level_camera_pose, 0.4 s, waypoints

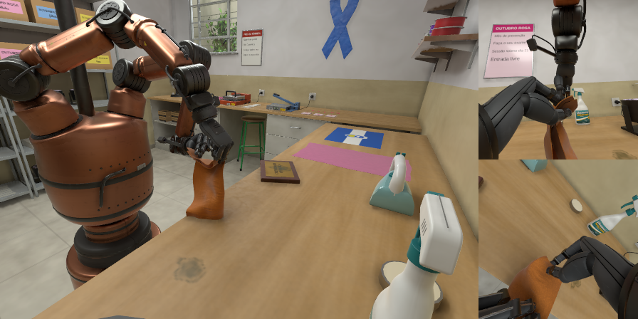R -49 226 576, -13 97 23, 78 24 -57, 0, tips 12 28 104, 15 39 104, 5 38 53, -8 36 47. L -111 219 614, 18 26 -95, -68 73 7, 1, tips 13 -24 105, 20 -38 104, 6 -37 105, -8 -36 47. Camera 1246, 1 36 93, 100 -2 0
R488557394487597523578524443000t500500500i500500500m500500500r500500500 L472555404518526405432573507001t500500500i500500500m500500500r500500500

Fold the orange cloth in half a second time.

R495566405488597523578523442000t503522491i504480489 L480565415518526405432573507000t501490497i499503499m499504498r500501501
